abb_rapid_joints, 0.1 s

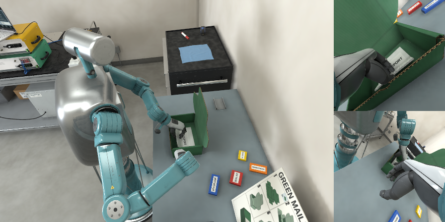R joints 154 120 -144 121 -79 86 119, 290 -378 117, 0 0 -100, 26 97 0, 44, tips 15 18 124, 21 76 125, 4 76 125. L joints 55 -6 -86 93 13 -89 73, 379 -145 26, 0 0 -100, -95 31 0, 13, tips 16 -29 126, 21 -55 125, 4 -58 125. Torso joints 340. Base. Camera 113 -855 988, 21 68 -70, 92 -38 -9
T_ROB_R: MoveAbsJ [154.2,120.4,-144.1,120.9,-79.3,85.6,118.5], vmax, fine, tool0;
T_ROB_R: g_MoveTo 43.6;
T_ROB_R: Set_thumb [14.9,17.5,124.3];
T_ROB_R: Set_index [21.0,76.0,125.0];
T_ROB_R: Set_middle [4.0,76.2,125.0];
T_ROB_L: MoveAbsJ [54.7,-5.8,-85.7,93.0,13.3,-88.5,73.2], vmax, fine, tool0;
T_ROB_L: g_MoveTo 12.8;
T_ROB_L: Set_thumb [15.8,-28.7,126.0];
T_ROB_L: Set_index [21.0,-55.1,124.7];
T_ROB_L: Set_middle [3.8,-57.8,125.1];
Set_torso [340.0];
Set_base [0.0,0.0,0.0];

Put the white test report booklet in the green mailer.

T_ROB_R: g_MoveTo 43.5;
T_ROB_R: Set_thumb [15.1,18.0,124.0];
T_ROB_R: Set_index [21.0,75.9,125.0];
T_ROB_R: Set_middle [3.9,76.1,124.6];
T_ROB_L: MoveAbsJ [54.4,-5.6,-85.9,93.9,13.3,-89.4,73.4], vmax, fine, tool0;
T_ROB_L: g_MoveTo 13.2;
T_ROB_L: Set_thumb [15.8,-30.5,125.3];
T_ROB_L: Set_index [21.0,-57.3,124.7];
T_ROB_L: Set_middle [3.8,-60.0,125.2];
Set_base [0.0,0.1,0.0];
